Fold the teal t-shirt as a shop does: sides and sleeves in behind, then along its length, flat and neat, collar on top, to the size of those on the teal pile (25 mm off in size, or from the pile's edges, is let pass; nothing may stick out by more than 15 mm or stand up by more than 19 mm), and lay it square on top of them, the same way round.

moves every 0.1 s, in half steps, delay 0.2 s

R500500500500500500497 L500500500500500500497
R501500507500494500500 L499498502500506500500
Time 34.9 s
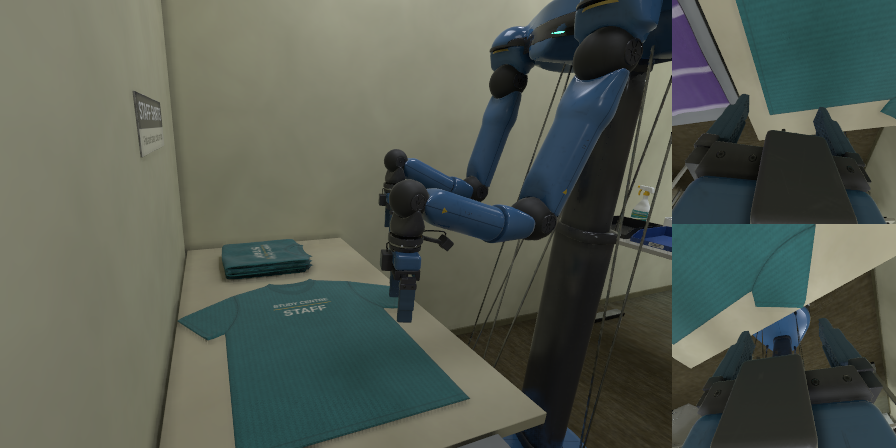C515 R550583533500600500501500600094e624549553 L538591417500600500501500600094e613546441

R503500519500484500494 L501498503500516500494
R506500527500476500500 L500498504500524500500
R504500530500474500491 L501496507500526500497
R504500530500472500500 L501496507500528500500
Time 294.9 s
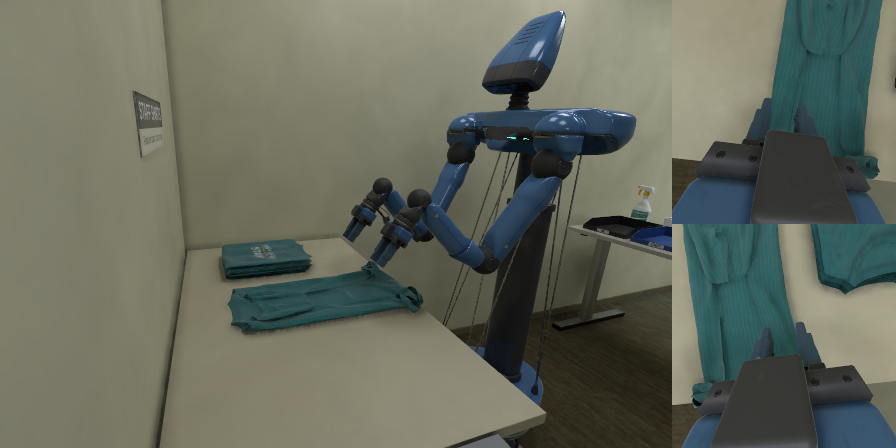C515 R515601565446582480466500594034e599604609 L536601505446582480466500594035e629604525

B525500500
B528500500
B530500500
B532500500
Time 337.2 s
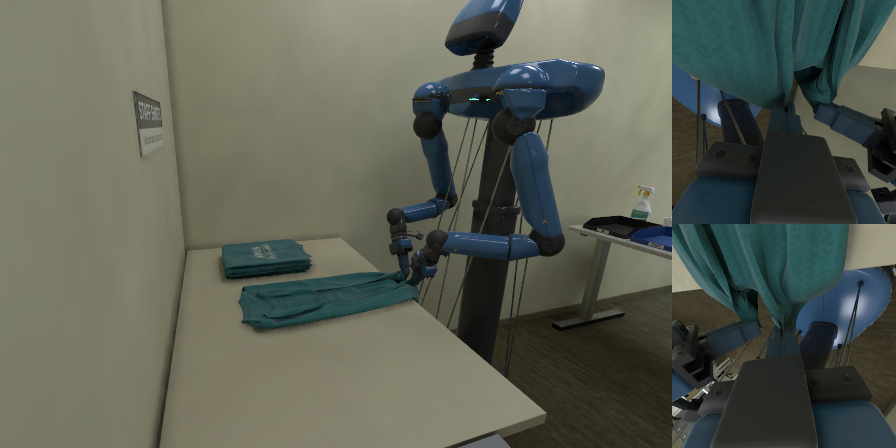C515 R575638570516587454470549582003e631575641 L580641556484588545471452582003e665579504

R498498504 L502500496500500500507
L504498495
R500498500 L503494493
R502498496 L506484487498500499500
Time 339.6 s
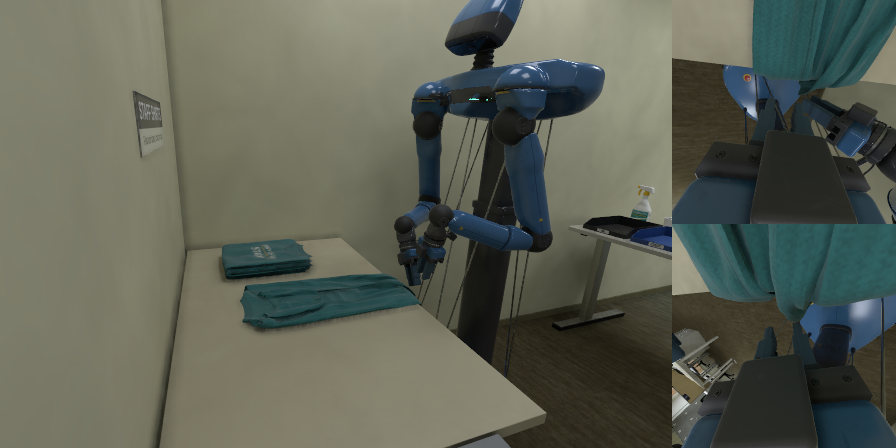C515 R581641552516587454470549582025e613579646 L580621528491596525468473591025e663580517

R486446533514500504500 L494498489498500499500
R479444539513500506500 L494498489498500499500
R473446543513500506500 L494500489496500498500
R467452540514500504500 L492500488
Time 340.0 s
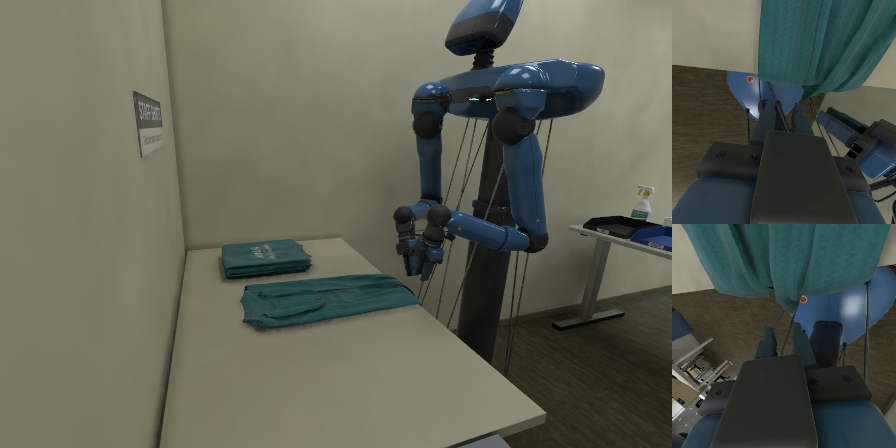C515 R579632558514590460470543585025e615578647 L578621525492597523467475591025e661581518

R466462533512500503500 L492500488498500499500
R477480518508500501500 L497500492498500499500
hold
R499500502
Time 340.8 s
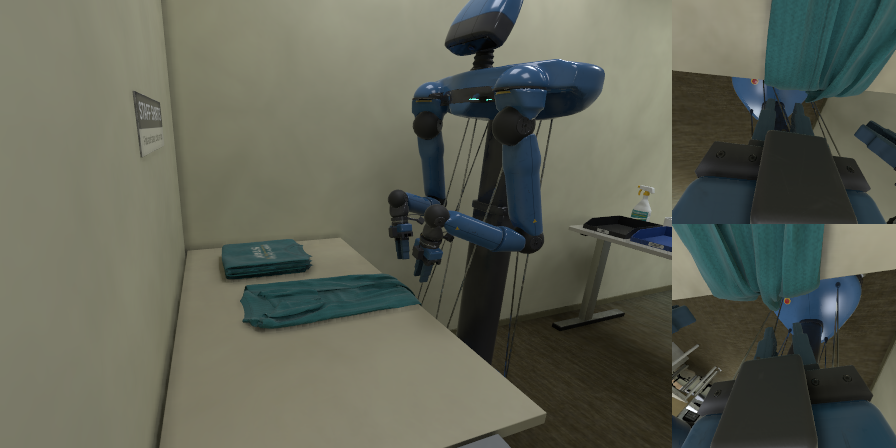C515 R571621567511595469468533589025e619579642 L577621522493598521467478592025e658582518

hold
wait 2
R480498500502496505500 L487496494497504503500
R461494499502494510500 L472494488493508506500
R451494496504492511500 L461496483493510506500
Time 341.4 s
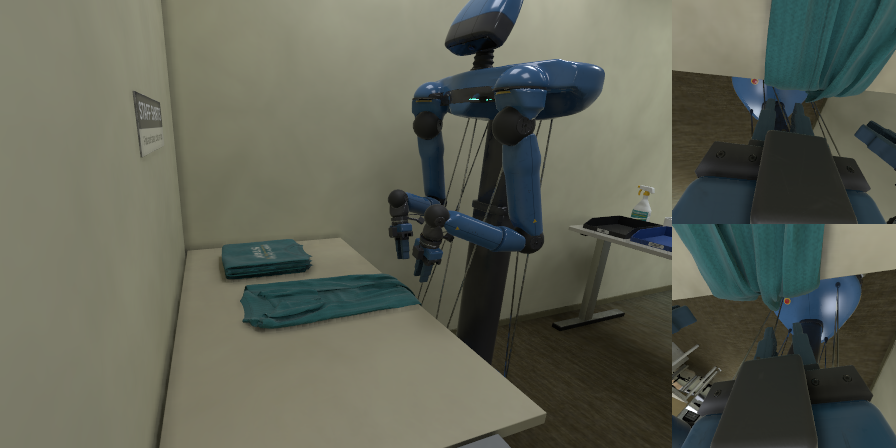C515 R571621567511595469468533589025e619579642 L577621522493598521467478592025e658582518

R447494497505490513504 L459496480491510507504
R441490496507490514500 L456490476490510509500
R436486496506488516500 L456486476490512509500
R434486495505488518500 L452486475490514509500
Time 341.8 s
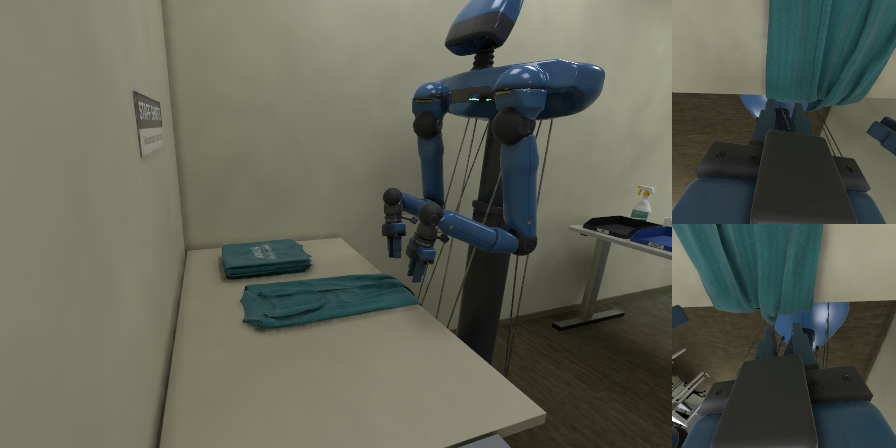C515 R561620567505596473460527588025e615582636 L569620519489598516475482595025e652584518

R433486495507488518505 L448484475487514510500
R431484494507486518500 L443482475486514511500
R427484492507486518497 L441482475486514511500
R424484489508486521500 L439482476486514511500
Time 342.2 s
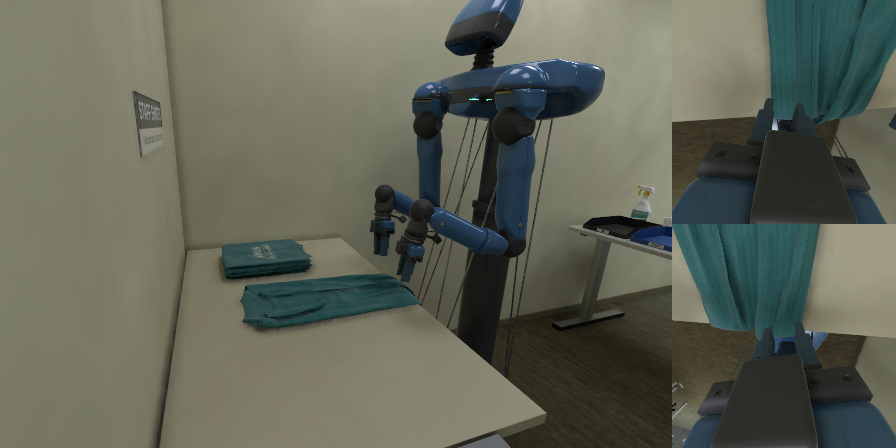C515 R546617566495597477449517585030e607584627 L558616513484598509485489598029e642585517

R423482486508486521500 L437482475486516511503
R426478485506484516500 L434480476488516508500
R424476484506484511500 L434480476489516504500
R421474485507484509500 L434480476489516504500
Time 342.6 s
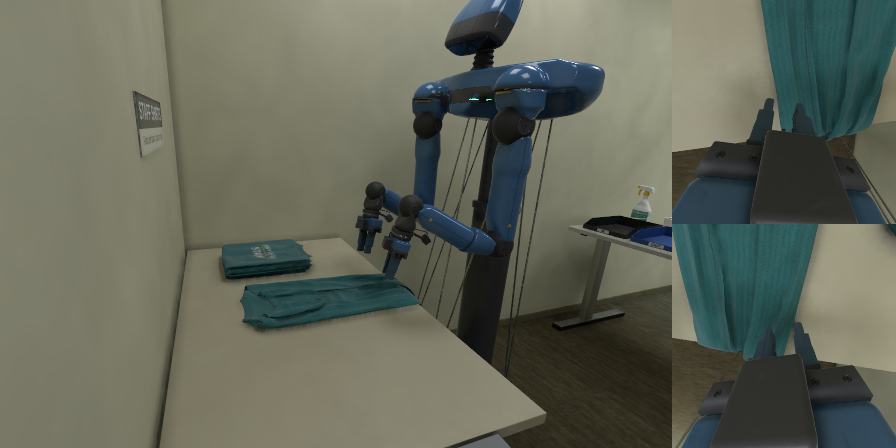C515 R529613563483597482438504579027e598586619 L544612508476597501498498600029e632586516

R419474486508484508500 L435478474490516502496
R423474486508484508500 L435474474490516502500
R426474485507484509504 L436474477490516502500
R428474484507486509500 L438472477490516502506
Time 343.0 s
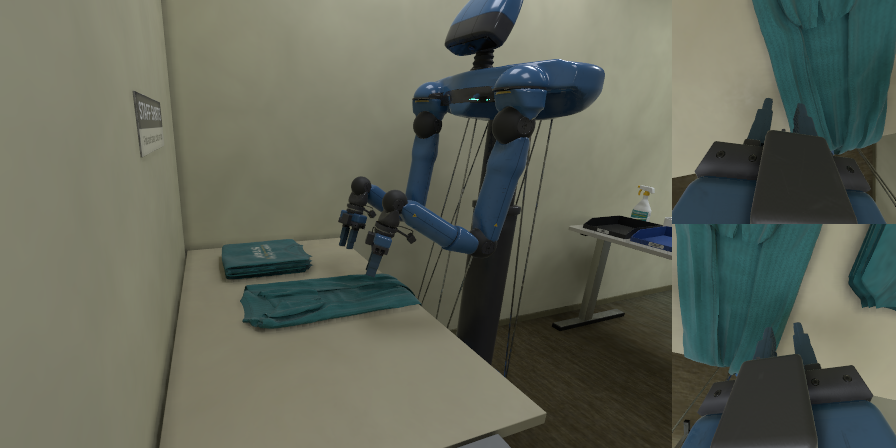C515 R512607560478596484429495570027e584585610 L529608502473596497510506599032e617585514

R430474485508486508500 L440470478490514502500
R435474485506486507500 L443472480492514503500
R439474484505486509500 L447472481492514503500
R445472487505488509500 L449472482493514501500
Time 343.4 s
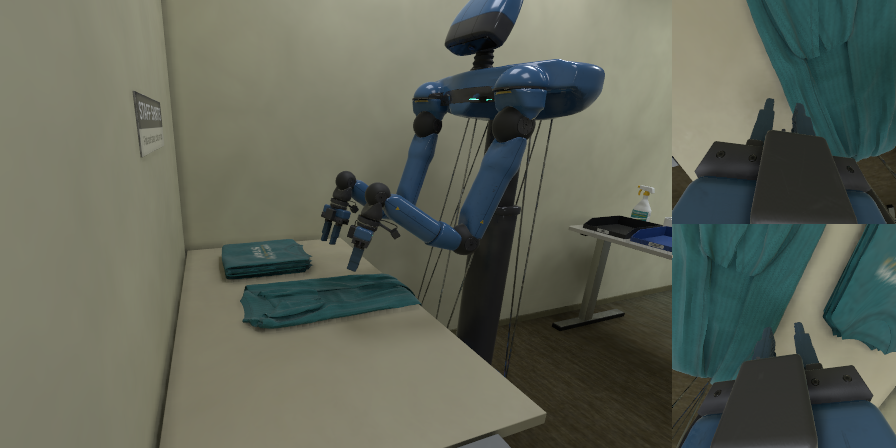C515 R495602556474596487421487561031e571582602 L515602497472596493522514597028e603581511

R448472488506488507500 L451472483493512501504
R453474488505488504500 L455474483492510503500
R458478486504490506503 L461476485493510501500
R462480488504492506500 L464478487495510502497
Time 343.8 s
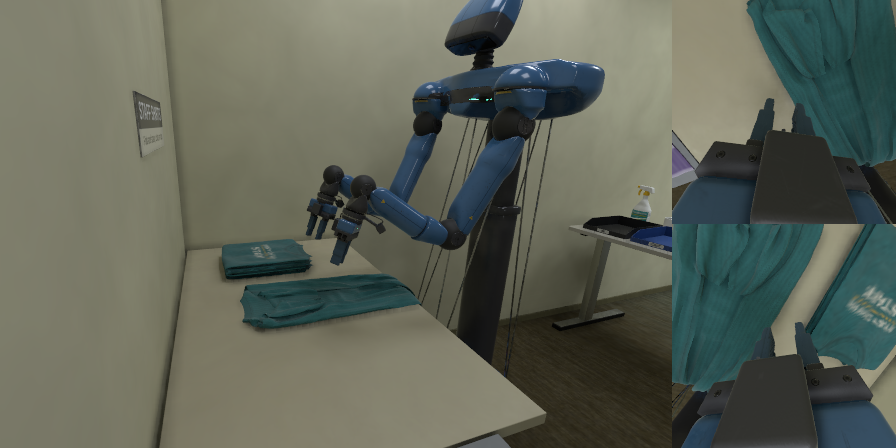C515 R482596553470595488417480552031e561577597 L503596493470595491532519593028e592577509

R468480488503492503500 L469482491495508502500
R483488495501494503495 L483490495
R496496498 L496496500
hold
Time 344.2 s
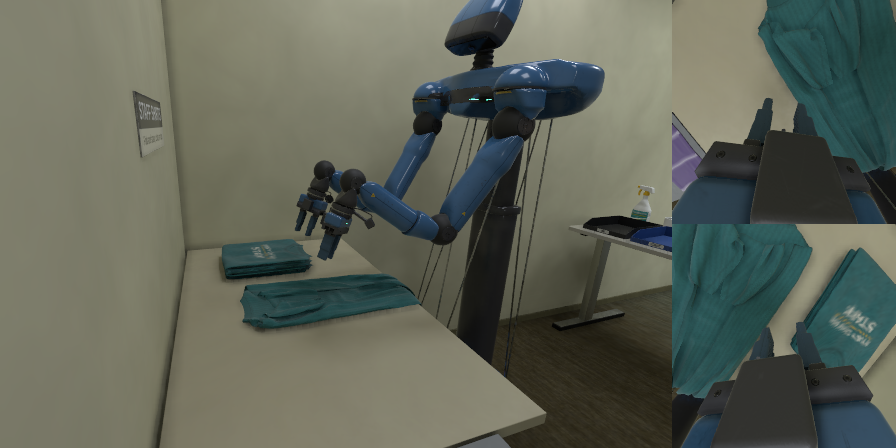C515 R473592551468594489414476545034e554573593 L495591489468594489538524589032e584573508

R502498501500502500505
hold
hold
hold
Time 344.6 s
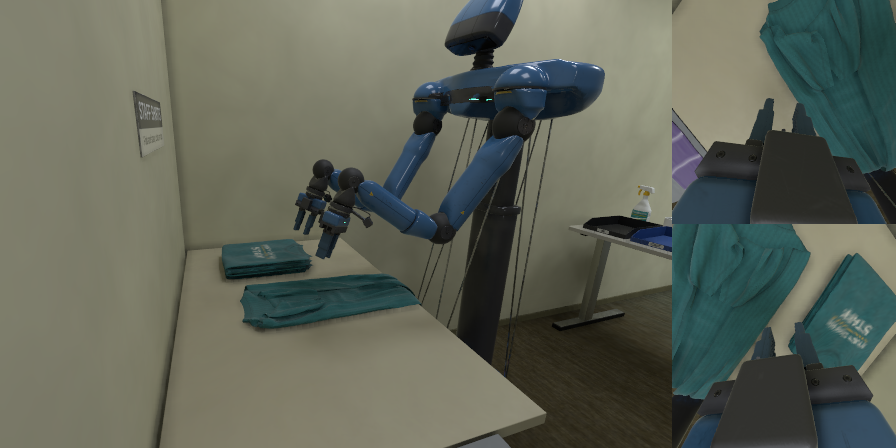C515 R473591550468594489414476544029e553572593 L495591489468594488539524589029e584572508

B502500500
B507500500
B514500500
B520500499
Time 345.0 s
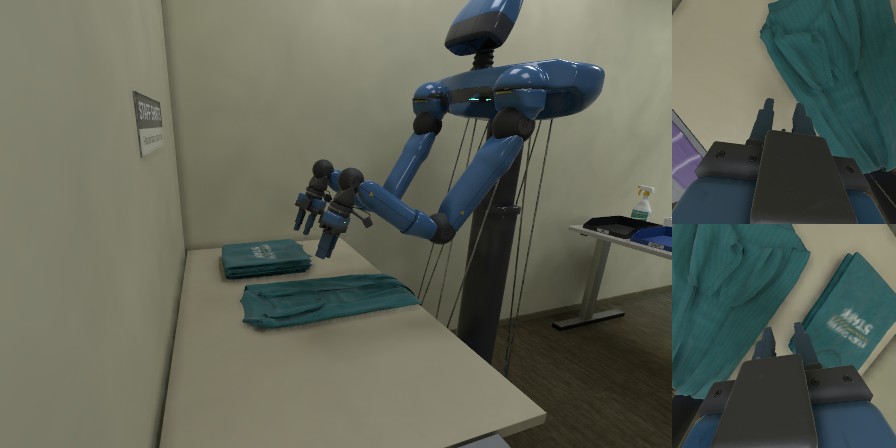C515 R473591550468594489414476545029e553572593 L494591489468594488538524589029e583572508

B525500499
B527500499
B527500499
B524500500
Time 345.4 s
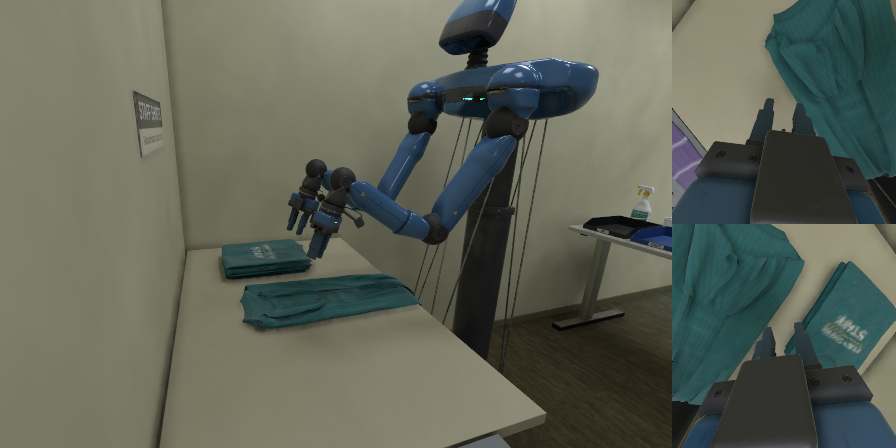C515 R465591548468594489414476545029e545572590 L487591487467594488539524589029e576572505

B520500500
B513500499
B506500500
hold
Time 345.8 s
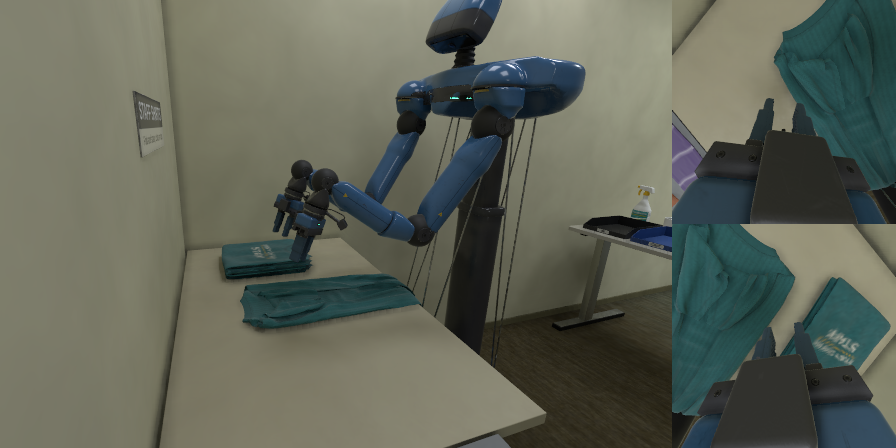C515 R454591544468594489414476545029e535572586 L476591483468594489539524589029e565572501

hold
hold
hold
hold
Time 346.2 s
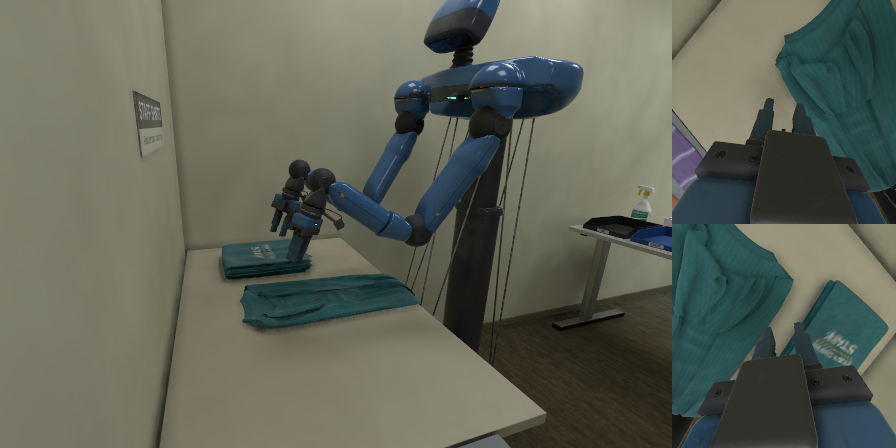C515 R453591544468594489414476545029e534572586 L475591483468594489539524589029e564572501

hold
hold
hold
hold
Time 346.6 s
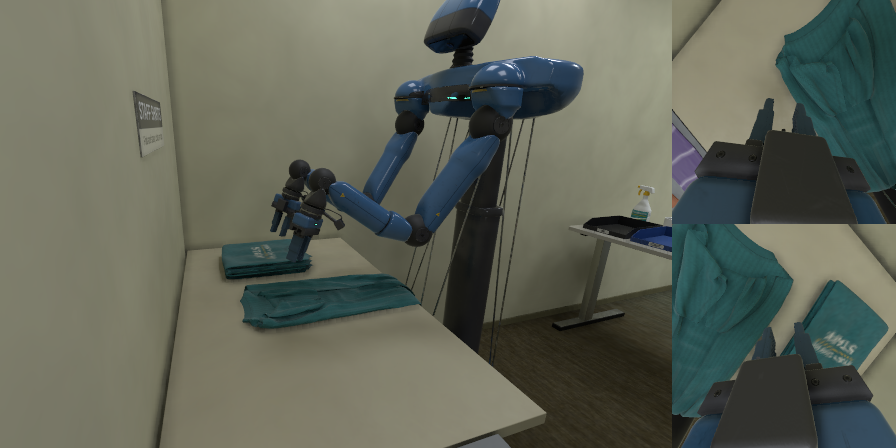C515 R453591544468594489414476545029e534572586 L474591483468594489539524589029e564572501

R500506500e500506500 L500506500e500506500
R500520500e500520500 L500520500e500520500
R500536500e500534500 L500536500e500534500
R500546500e502542501 L500546500e502542501
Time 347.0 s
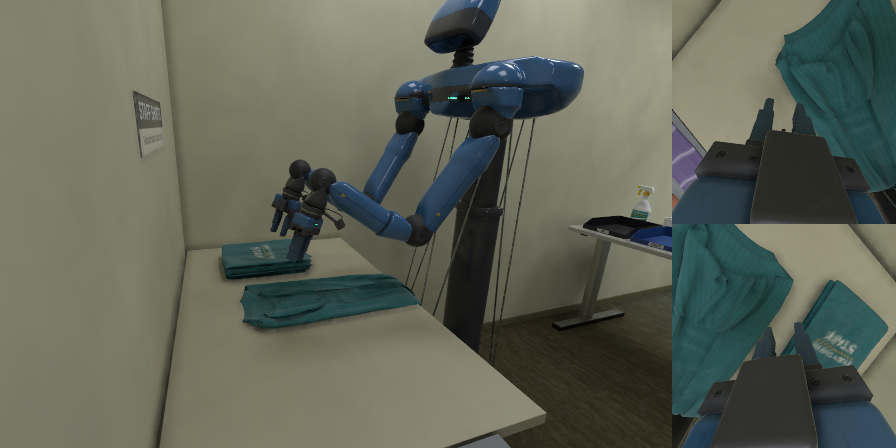C515 R453592544468594489414476545029e534573586 L475591483468594488539524589029e564573501

R500548500e504544502 L500548500e502544501
R500546500e502542501 L502546501e502542501
R502540501e500540500 L502540501e500540500
R502538501e500540500 L500538500e500540500
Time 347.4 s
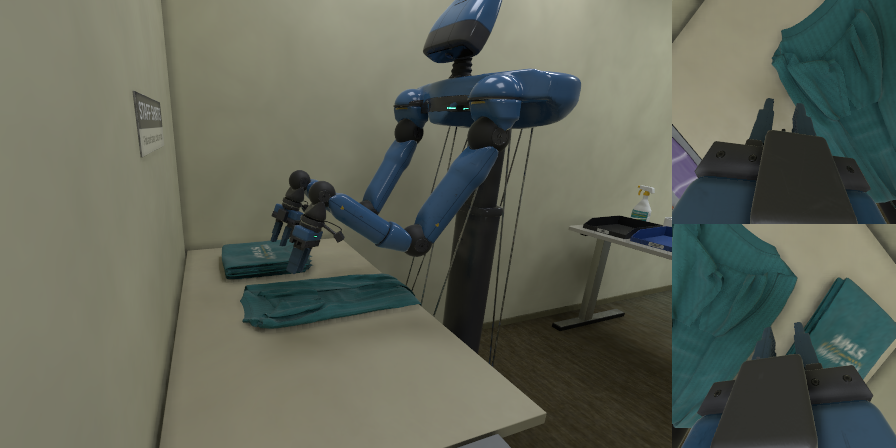C515 R453602544468594489414476545029e534582586 L475601483468594489539524589029e564581501

R500538500e500540500 L500538500e500540500
R500534500e498538499 L500534500e498538499
R500522500e494534498 L500522500e494534499
L500508500
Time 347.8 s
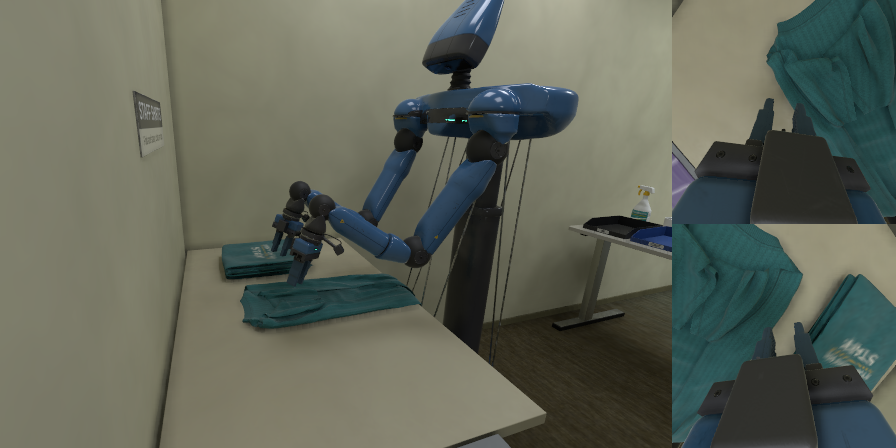C515 R453611544468594489414476545029e534591586 L475610483468594489539524589029e565590501

hold
hold
hold
hold
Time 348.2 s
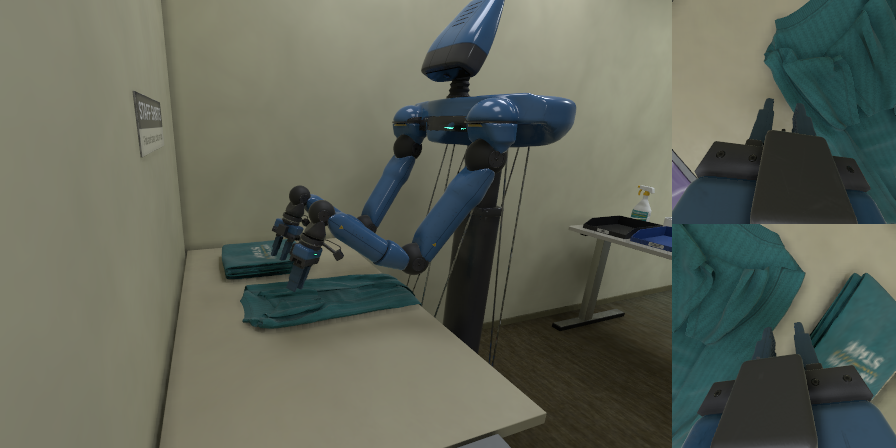C515 R453613544468594489414476545029e534595586 L474613483468594489539524589029e564595501

R497502501503496499500 L497500507503494499500
R497502503503492497500 L496502514503488497500
R495502507503488497500 L494502519504484495500
R493502510505484498500 L493504521507482494500
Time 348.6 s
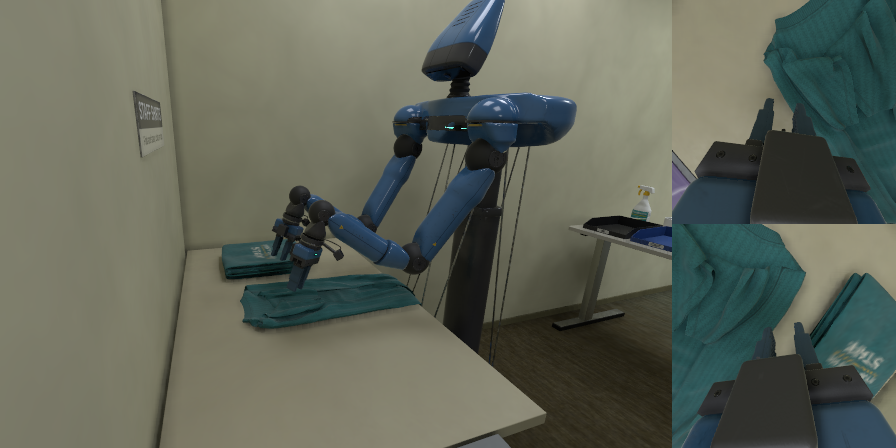C515 R453614544468594489413476543029e533595586 L474613483468594489537523590029e563594501

R493504512506482496500 L492506523507482494500
R492504509506482496505 L492508523507480494500
R492502509508482497500 L491508525507478494500
R491502511508480497500 L491510526507478494500
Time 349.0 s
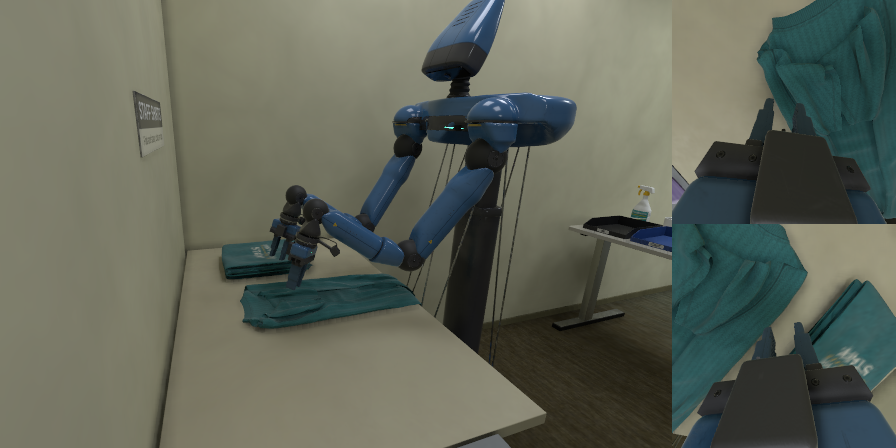C515 R451614546472595489408477532029e531594586 L473614488473596489526518595029e560592503

R491502511506480496500 L490512528509478495500
R493502512507480494500 L491514531509476493500
R493502510508482497497 L491516531508476492500
R492502509505484498500 L489518530507478494500
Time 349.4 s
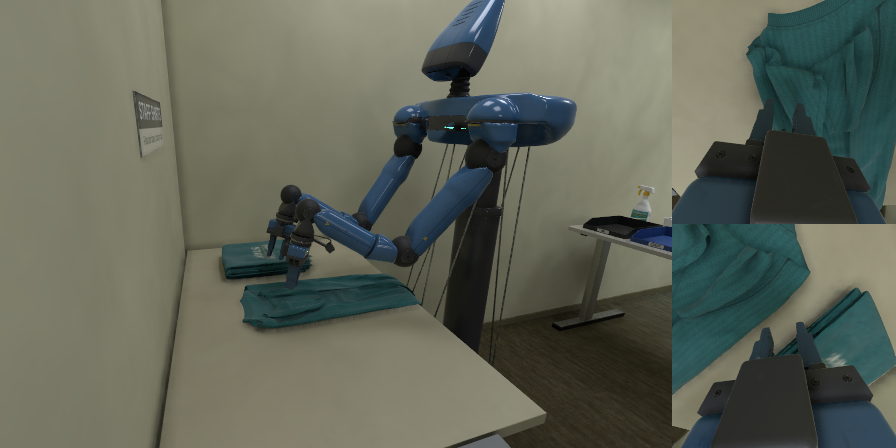C515 R449615548476597490404478517034e528592586 L471617494480597490510512599029e556590505

R494502508505488498500 L491520531509478495500
R498502506505492498500 L493520532509478495500
R499502502503494499500 L491524531507478494500
L490526528507480494500
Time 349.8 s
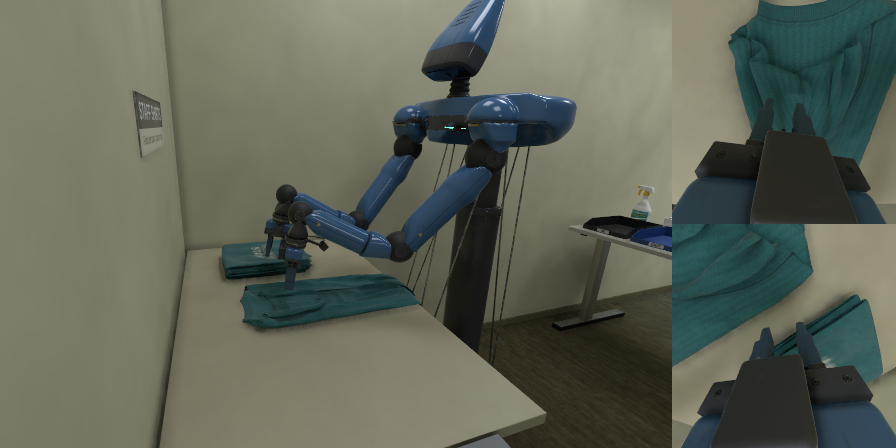C515 R448616550480598492402480504034e526590586 L468621501486599493492506600029e553587507

L491532526507482494500
L493540527504482495500
L493542525502484494500
L494540519502486496500
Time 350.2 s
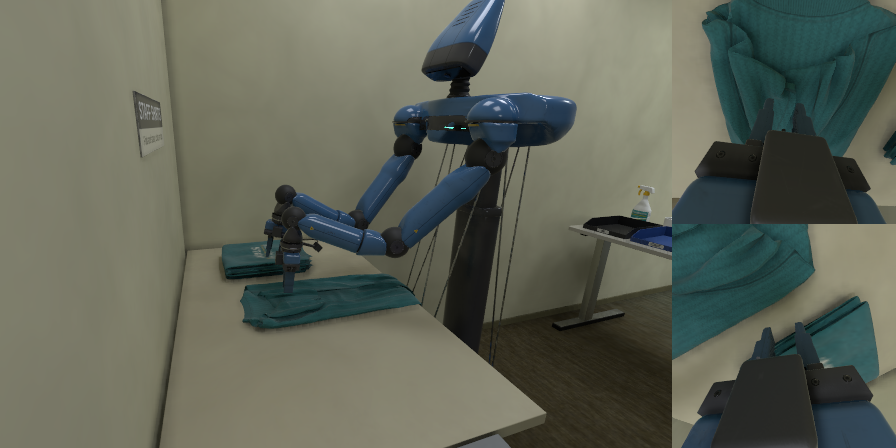C515 R447616550480598493402480501031e526590586 L466628507492600497476501597029e549584509

L497534512503492499500
L500526504
L500518500
L501514498
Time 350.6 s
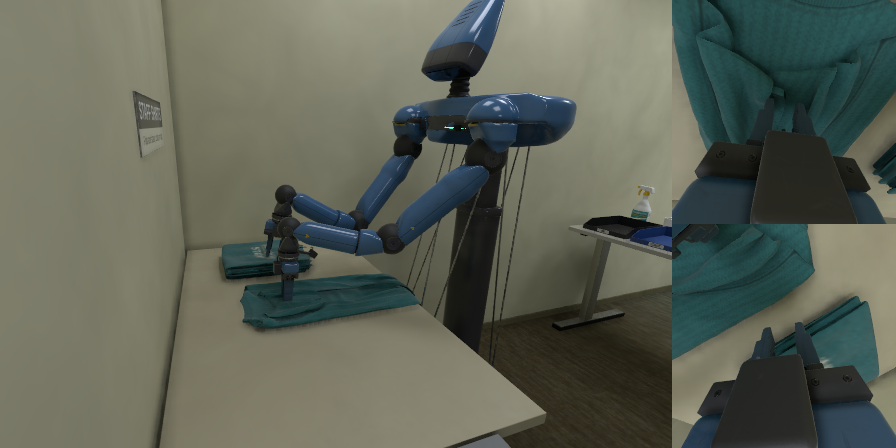C515 R447616550480598493402480501031e526590586 L465637512495600498467501594029e548582510

L500508500
L500506500
hold
hold
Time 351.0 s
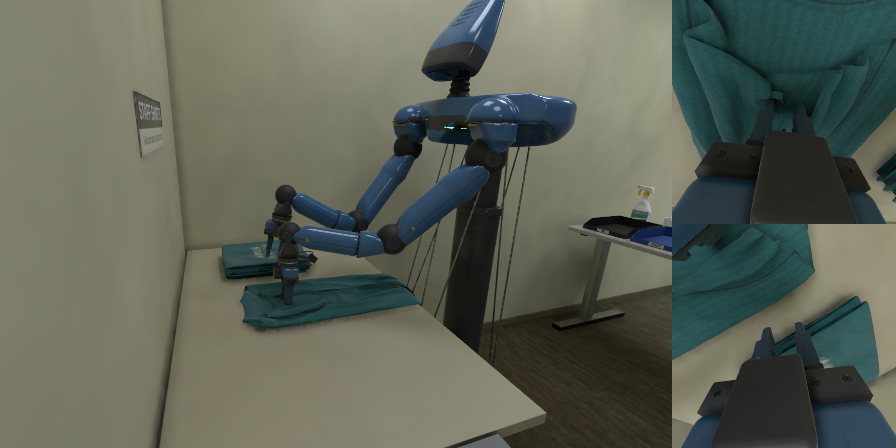C515 R448616550480598493402480501031e526590586 L465640511495600498467500594029e548583510

hold
L502498501509500504496
L502496501517500505492
L503498497512500503500
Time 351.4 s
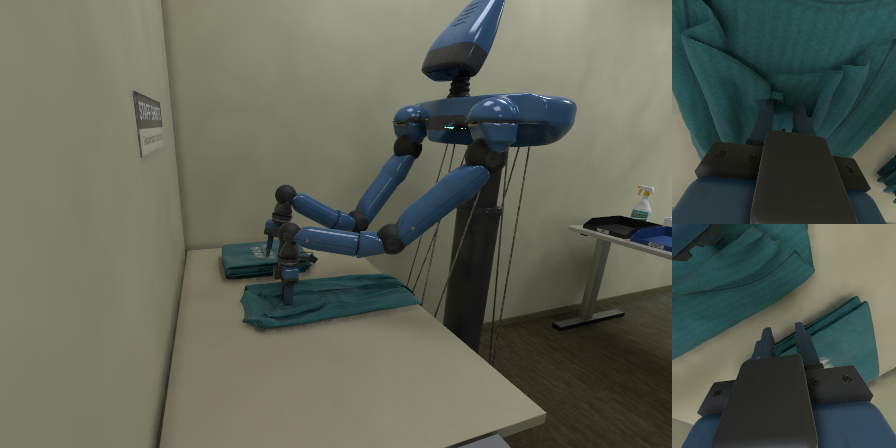C515 R448616550480598493402480501031e526590586 L465640512494600499467499594029e548582510

L502500496504500502488
L502500496
L502500496500500500496
L502500496
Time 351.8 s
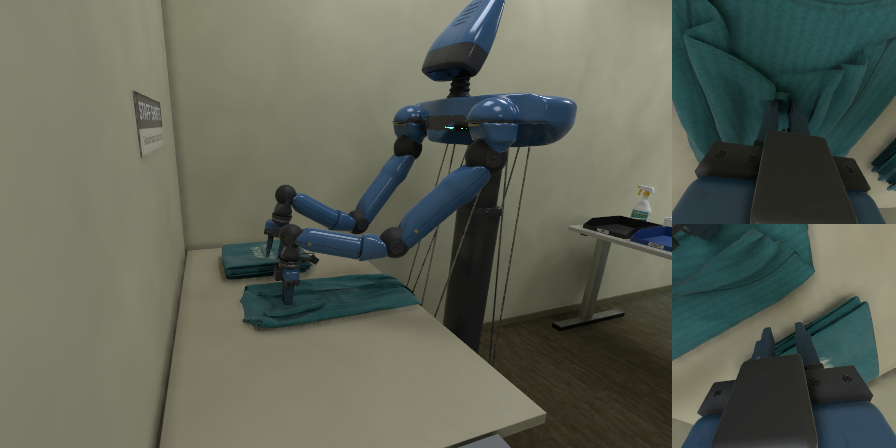C515 R448616550480598493402480501031e526590586 L465640511492599506467492594017e550584508

L502500496500500500496
L502500494
L502500494500500500497
L502500494
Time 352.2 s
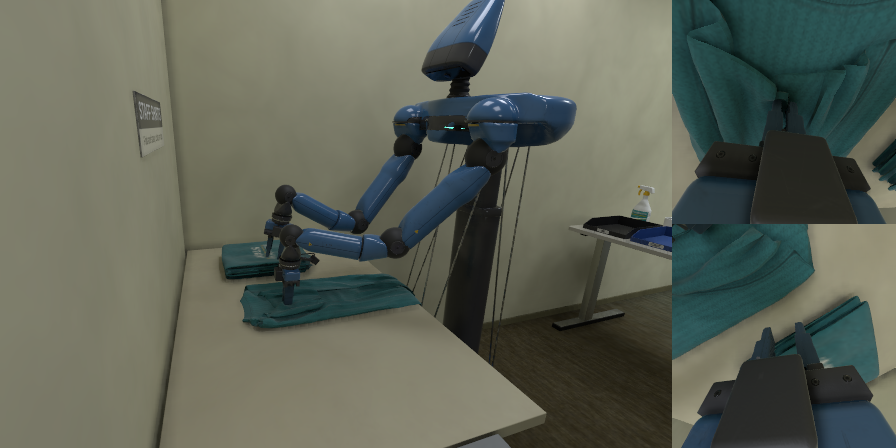C515 R447616550480598493402480501031e526590586 L466640510492599506467492594009e550585508

L502500494
hold
L502500496
L502500496500500500495
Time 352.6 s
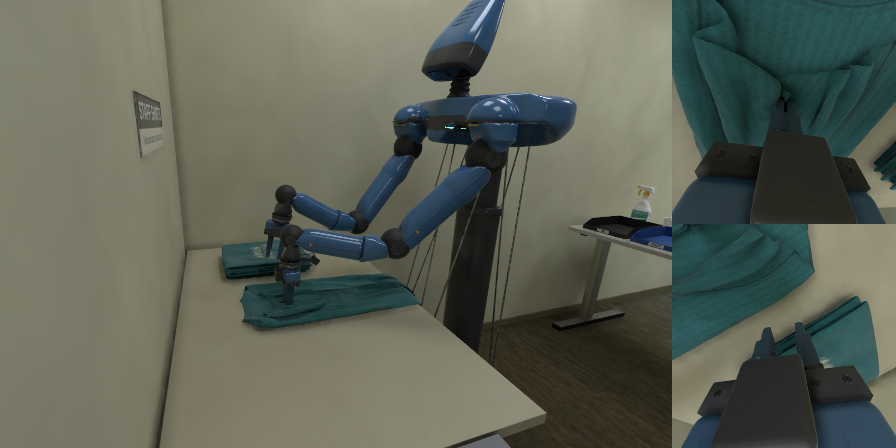C515 R448616550480598493402480501031e526590586 L466640509492600506467492594003e550585507

hold
L501500498
hold
L501498498
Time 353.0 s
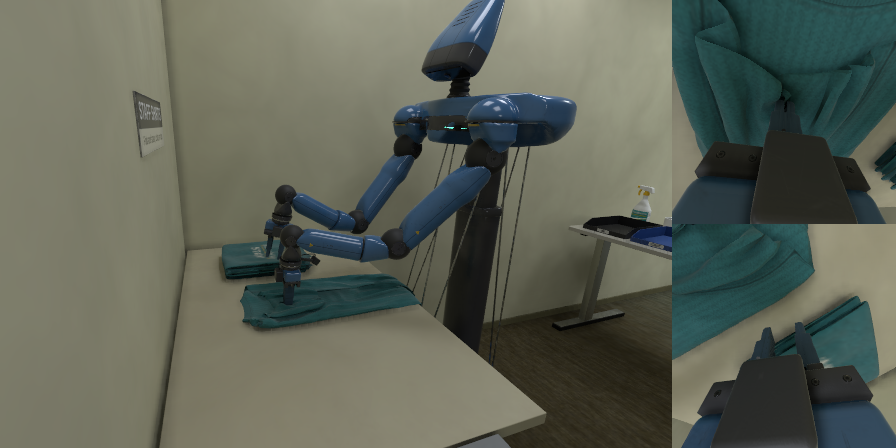C515 R448616550480598493402480501031e526590586 L466640508492599506467491594002e551585507

L501496498
L502494496
L502484494501500503500
L503474493502500505500
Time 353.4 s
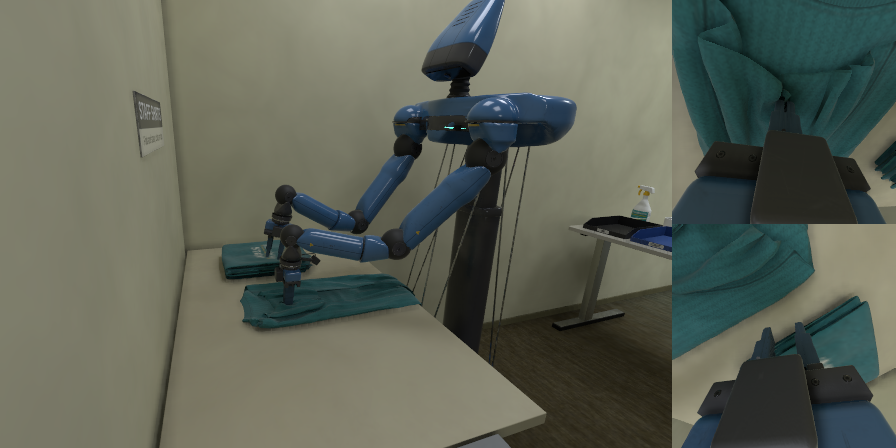C515 R447616550480598493402480501031e526590586 L466639508492599506467491594002e551585507

L503464488503498508500
L503458482504498511500
L507460479508498512500
L507466479509500510500
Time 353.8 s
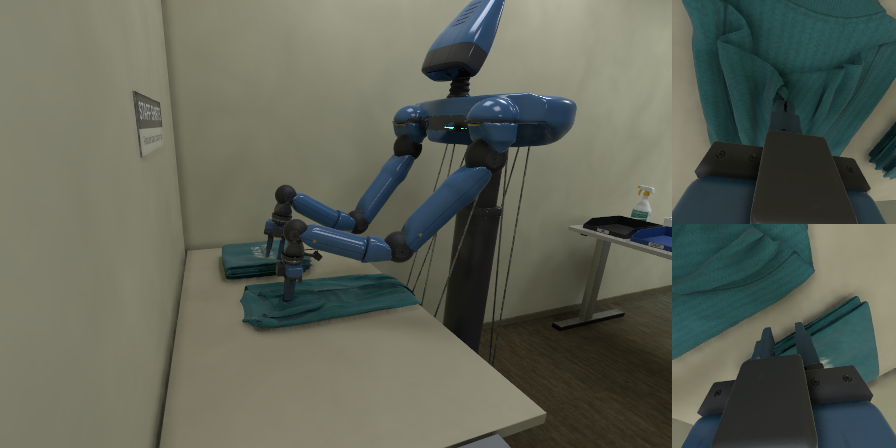C515 R447616550480598493402480501031e526590586 L467633506487599508467488593002e553587506

L506480487506500507500
hold
hold
hold
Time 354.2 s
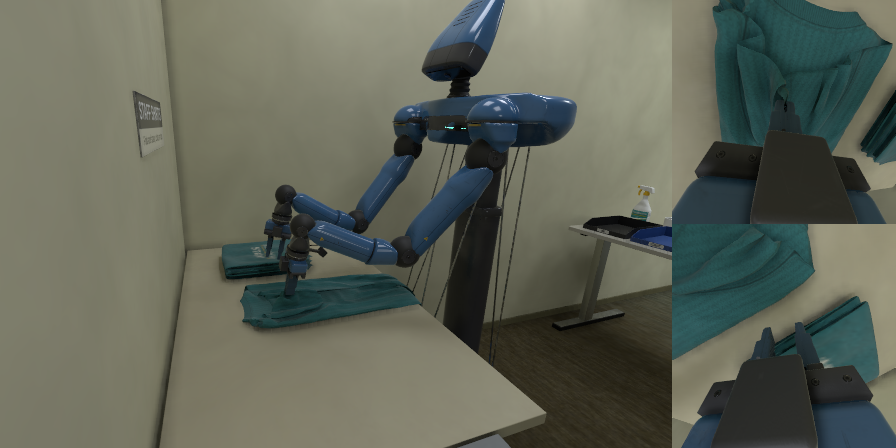C515 R448616550480598493402480501031e526590586 L468627502480597513467481593002e557590503

hold
L500498500
hold
R500498500498502499500 L501496498
R502498496497510497500 L502488490504500502500
R503500493497516497500 L505480485507500503500
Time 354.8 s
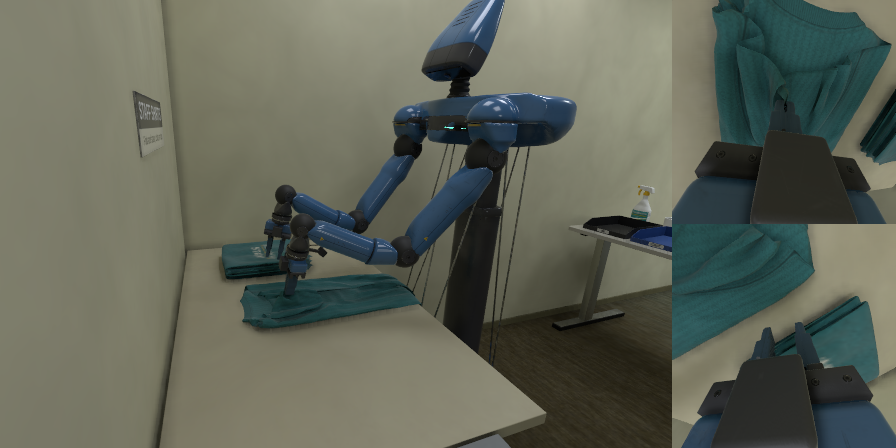C515 R448616550480598493402480501031e526590586 L468627502480597513467481593002e557590503

R505500489496518498500 L506478481509500504500
R505500489495520496500 L508474477509498504500
R505500485493524495500 L509472475511498505500
R505502483493526495500 L508472477511500505500
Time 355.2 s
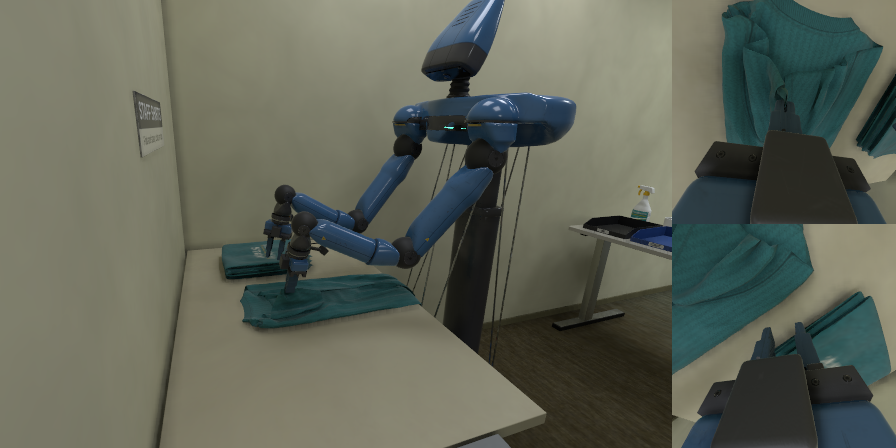C515 R448616549481598493402482512031e525590586 L469623499478596517468476592002e557590500

R509502480493528495500 L507476475511500505500
R510502476493528495500 L507478473512500507500
R509504474493528495500 L511482470514500508500
R509504474492530494500 L511486470513498506500
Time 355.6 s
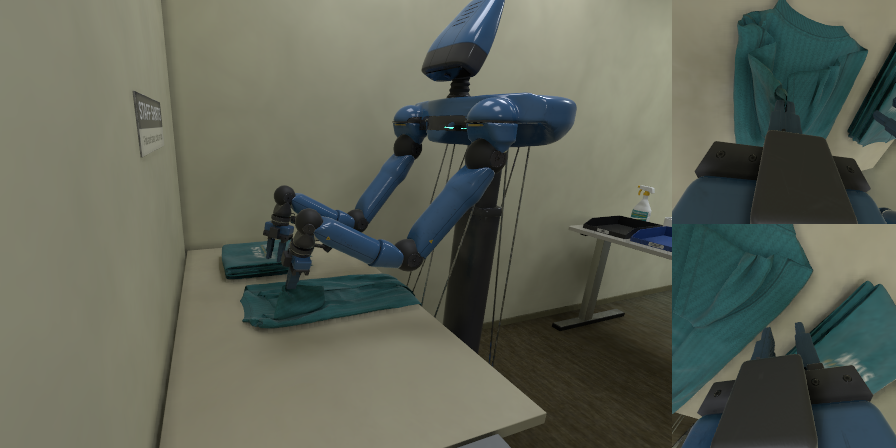C515 R449616545484598491406487532031e525589584 L470617494474593525468468589002e558590496

R511504470492532492500 L511492470513498506500
R512506468492532492500 L510498472511500505500
R513506464494532493500 L510500472511500505500
R515508461495530491500 L509500469512500503500
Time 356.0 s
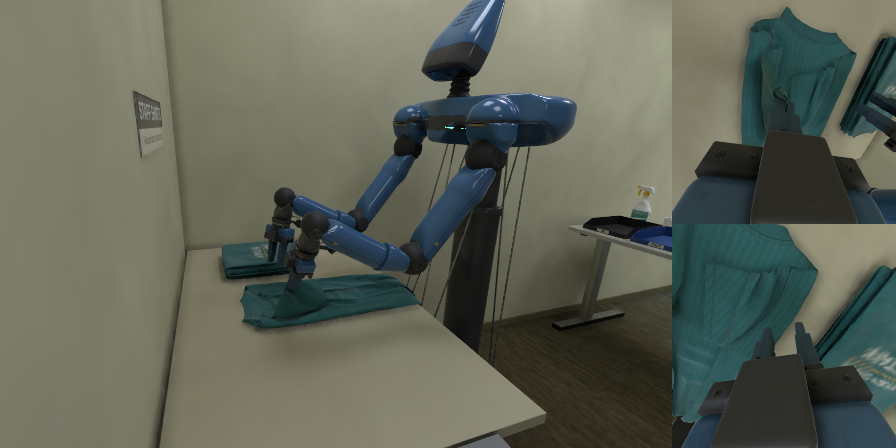C515 R451618539486598489416494553031e525588582 L473614487469589533469458585002e561591491

R516508457493530491500 L509500469510500502500
R519510456492530492503 L510500472509500504500
R518512453494528493500 L509500474509500504500
R518512453495528491500 L509502475509500504500
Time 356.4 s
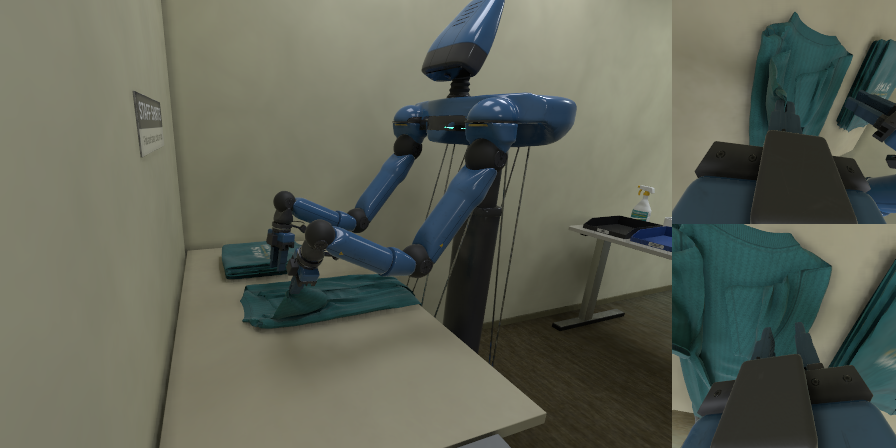C515 R455619530490599488431502572031e525586578 L475614480467585541471450581002e563591487

R517512455494526493500 L508502477507500503500
R516512457496524494496 L508504477507500503500
R516510457496522494500 L507504479507500503500
R513508460496520494500 L506504481507500503500
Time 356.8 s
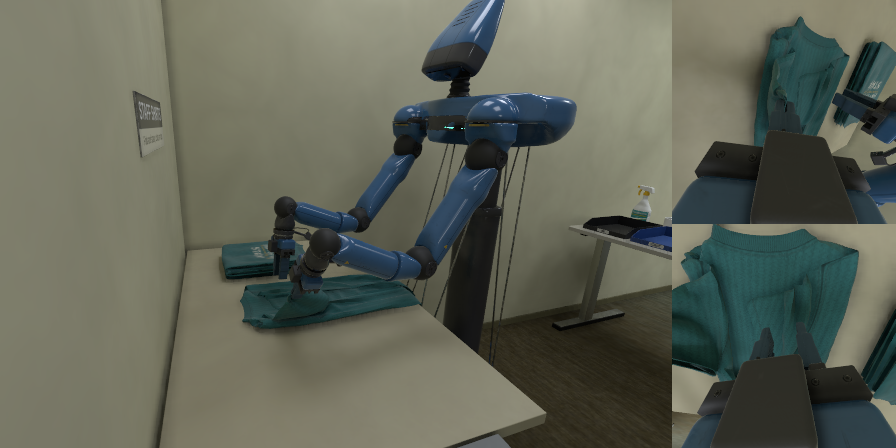C515 R459622520493599486449509585034e525585574 L477615475465582546472444578002e564591483

R513508464495518496506 L505504483506500502500
R511504474497514497500 L506504487504500502500
R506502487
R502498496498502499500
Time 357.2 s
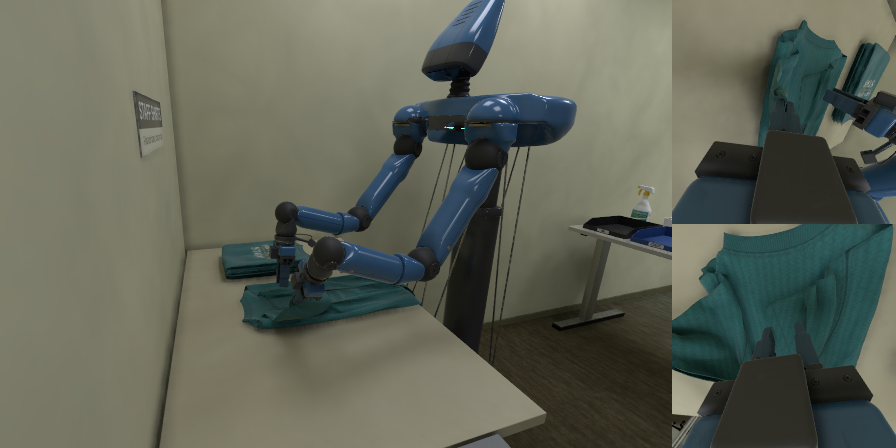C515 R462625511495599484464513592030e526583570 L478616470463578550473439575002e566591481

L500500500
hold
hold
R500500500
